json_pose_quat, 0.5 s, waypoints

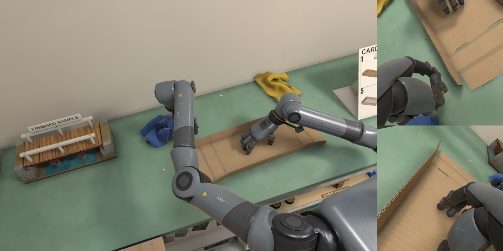R 517 -3 17, 2 2 -100, 8 100 2, 89, tips 17 -6 123, 28 99 125, 6 100 125, -17 99 121. L 665 270 91, -1 37 -93, -4 93 37, 0, tips 35 -77 94, 30 -110 121, 6 -40 65, -13 -37 60. Camera -50 464 1027, 60 -19 -77, -38 -92 -7
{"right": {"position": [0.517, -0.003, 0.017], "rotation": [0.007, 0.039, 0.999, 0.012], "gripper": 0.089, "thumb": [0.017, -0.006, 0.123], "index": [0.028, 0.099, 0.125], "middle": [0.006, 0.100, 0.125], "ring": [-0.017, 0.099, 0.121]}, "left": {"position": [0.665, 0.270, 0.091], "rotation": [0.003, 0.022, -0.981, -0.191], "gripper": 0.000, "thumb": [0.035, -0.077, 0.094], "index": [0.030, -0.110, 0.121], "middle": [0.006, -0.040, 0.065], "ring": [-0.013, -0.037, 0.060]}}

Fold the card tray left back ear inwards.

{"right": {"position": [0.520, -0.005, -0.004], "rotation": [0.000, 0.038, 0.999, 0.010], "gripper": 0.074, "thumb": [0.014, 0.006, 0.125], "middle": [0.006, 0.096, 0.126]}, "left": {"position": [0.661, 0.273, 0.051], "index": [0.029, -0.110, 0.121]}}
